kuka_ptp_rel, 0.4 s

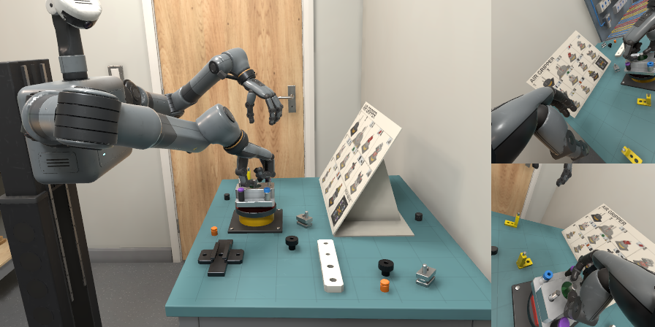R joints 80 70 -88 131 50 -43 58, 514 -32 108, 4 6 -100, 77 64 7, 8, tips 17 29 107, 25 64 109, 6 44 74, -13 40 67. L joints 17 71 5 128 78 -82 17, 515 291 221, 0 0 -100, -91 43 0, 60, tips 17 -8 124, 27 -86 125, 6 -85 125, -16 -84 121. Torso joints 628. Base. Camera 595 -1046 467, -10 95 -28, 99 9 -6

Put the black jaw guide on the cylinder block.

R: GRIP(7.9)
L: GRIP(96.0)
L: SET_thumb({thumb_x -0.1, thumb_y 19.8, thumb_z -1.9})
L: SET_index({index_x 2.0, index_y -17.7, index_z -2.0})
L: SET_middle({middle_x 0.0, middle_y -19.8, middle_z 0.4})
L: SET_ring({ring_x 2.6, ring_y 43.1, ring_z -51.1})
